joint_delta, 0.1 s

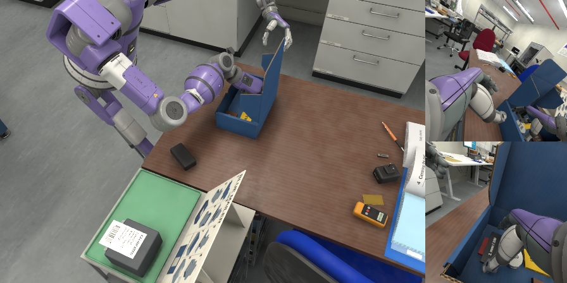R joints 77 8 -87 95 11 -73 97, 454 160 775, 2 32 -95, 100 3 3, 61, tips 15 -5 124, 15 98 125, 6 43 74, -10 40 66. L joints -35 114 2 89 53 53 102, 461 324 892, 3 -91 -42, -100 -4 1, 52, tips 15 -14 124, 21 -81 126, 4 -80 125, -12 -81 122. Torso joints 410. Base. Camera 768 -765 1771, -29 52 -80, 90 44 -4

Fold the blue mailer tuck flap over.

R505502505511507490497500t499499500i500500500m500500500r500500500 L490511506489495507502501t500502500i500499500m500498501r500498500 B500500500
